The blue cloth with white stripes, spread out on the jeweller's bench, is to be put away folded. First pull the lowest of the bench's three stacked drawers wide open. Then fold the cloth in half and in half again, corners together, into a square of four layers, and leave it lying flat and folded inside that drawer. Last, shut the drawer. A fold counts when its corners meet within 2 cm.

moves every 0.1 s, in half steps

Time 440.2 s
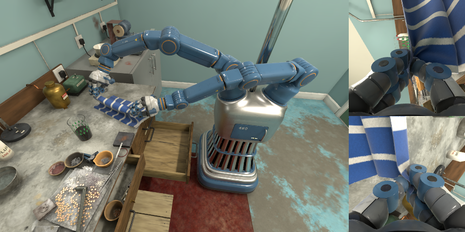C544 R404623425462575447456434439000t500496616i517509620m482506619e499565439 L460624392403515481515599503000t500511615i517498617m483498617e583590405

R523532543505486496500 L519532537504502485500
R521534541506484495500e497506543 L518534539502502484500
R521534541506486495500e497508540 L516534538502500484500
R519532537506488495500e497510533 L516532532503498487500
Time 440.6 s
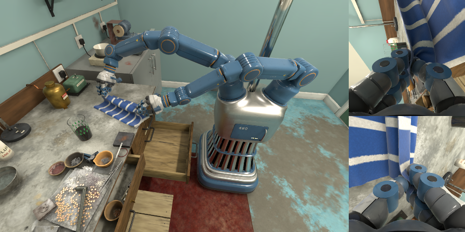C544 R409629434470579446462438431000t500496616i517509620m482506619e498566445 L464631400405527482526596504000t500512616i517498617m483498616e583582409

R516532532505490496500 L515532529504498488500
R515530529505492496500 L513528525503498490500
R515530529505492496500 L512528524502500491500
R511526521504494498500 L509524522502500491500
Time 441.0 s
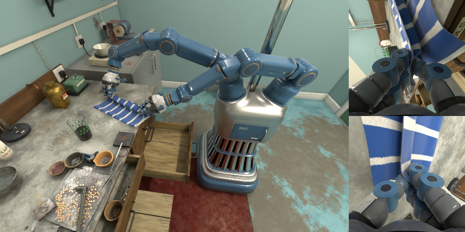C544 R413635441475581447465442427000t500496616i517509620m482506619e498568448 L468637406408534482533594506000t500512616i517498617m483498616e583579413

R508520516504496498500 L505520514
L502510507500500497500
hold
hold
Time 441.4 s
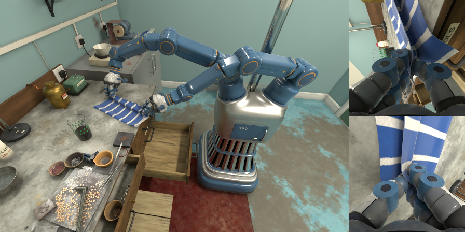C544 R414636443476582448466443425000t500496616i517509620m482506619e498569448 L468638408408536481535593506000t500512616i517498617m483498616e583578416

hold
R495492494499502502500 L495492494500502503500
R493478487496506502500 L493478490500504507500
R489462479493510502500 L491462483499506512500
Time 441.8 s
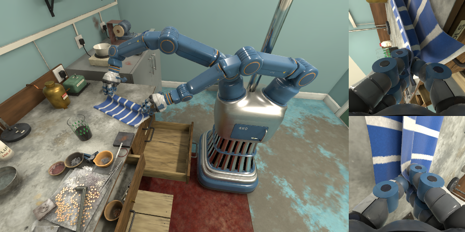C544 R413632441474581447464441428000t500496616i517509620m482506619e498567448 L468634407407532483531595505000t500512616i517498617m483498616e583577414

R485450473492512504500 L489454479499510514500
R481446465494514505500 L483450472498508516500
R478448456494514505500 L480452464497502518500
R474454452495514504500 L476456459498500519500
